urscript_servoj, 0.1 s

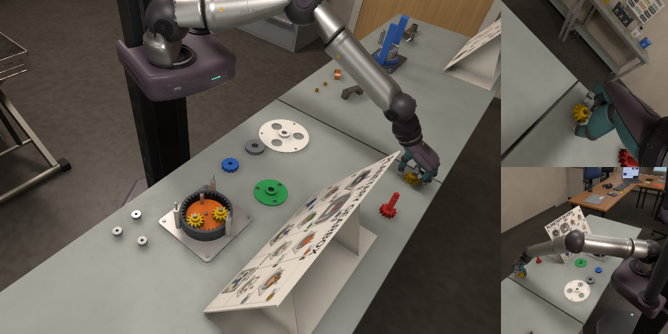R joints -52 78 -34 50 50 24 -16, 645 458 797, 0 0 -100, 87 50 0, 34, tips 15 13 124, 15 81 125, 7 43 74, -10 40 66, -21 40 59. Torso joints 691. Base. Camera 941 -363 1518, -56 43 -71, 56 83 7
servoj([-0.9046, 1.3614, -0.5873, 0.8785, 0.8743, 0.4186, -0.2845])
rq_move(165)
set_thumb([0.015, 0.013, 0.124])
set_index([0.015, 0.081, 0.125])
set_middle([0.007, 0.043, 0.074])
set_ring([-0.010, 0.040, 0.066])
set_little([-0.021, 0.040, 0.059])
set_torso([0.691])
set_base([0.000, 0.000, 0.0000])

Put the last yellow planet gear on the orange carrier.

rq_move(177)
set_thumb([0.015, 0.020, 0.124])
set_index([0.015, 0.075, 0.125])
